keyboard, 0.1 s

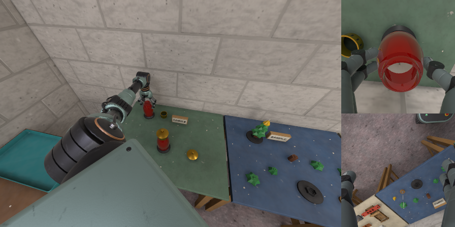R 526 244 -224, 0 100 0, -68 0 74, 126, tips 0 -75 146, 12 74 147, -12 74 147. L -171 634 684, -1 100 -1, -99 -1 14, 64, tips 0 44 145, 12 -36 146, -12 -37 146. Base. Head 47 47. Camera 741, 0 72 69, 100 0 0

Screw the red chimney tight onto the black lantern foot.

L> f1 s1 e9 x15
